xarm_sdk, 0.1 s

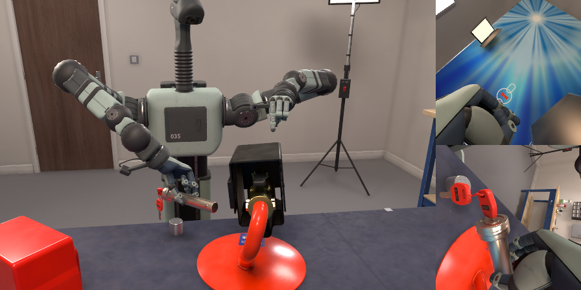R 506 -11 167, 49 33 -81, -71 69 -15, 20, tips 13 23 104, 20 54 106, 5 57 105, -9 36 47. L 522 204 351, 66 -24 -71, -67 24 -71, 0, tips 17 -37 68, 14 -40 105, 5 -37 62, -9 -34 56. Camera 1323 -25 565, -95 11 -30, 12 99 0
right.set_servo_cartesian([506.2, -11.4, 166.9, -169.5, 34.5, -128.1])
right.set_gripper_position(209)
right.move_thumb(13.1, 23.1, 104.4)
right.move_index(20.1, 54.4, 105.5)
right.move_middle(5.2, 56.7, 105.4)
right.move_ring(-8.6, 36.4, 46.8)
left.set_servo_cartesian([522.4, 203.8, 351.3, -135.0, -0.2, -109.8])
left.set_gripper_position(0)
left.move_thumb(17.4, -37.4, 67.7)
left.move_index(14.4, -40.2, 104.6)
left.move_middle(5.2, -37.0, 62.3)
left.move_ring(-8.6, -33.9, 55.8)

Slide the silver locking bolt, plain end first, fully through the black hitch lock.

right.set_servo_cartesian([496.6, -12.7, 189.0, -163.7, 34.3, -117.1])
right.set_gripper_position(55)
right.move_thumb(13.3, 42.4, 97.9)
right.move_index(18.4, 43.6, 102.1)
right.move_middle(4.5, 47.9, 101.6)
right.move_ring(-8.6, 36.0, 47.2)
left.set_servo_cartesian([521.8, 203.6, 351.5, -135.0, -0.2, -109.8])
left.move_thumb(18.1, -37.4, 68.2)
left.move_index(13.9, -40.6, 104.9)
left.move_middle(5.2, -37.0, 62.2)
left.move_ring(-8.6, -33.9, 55.7)
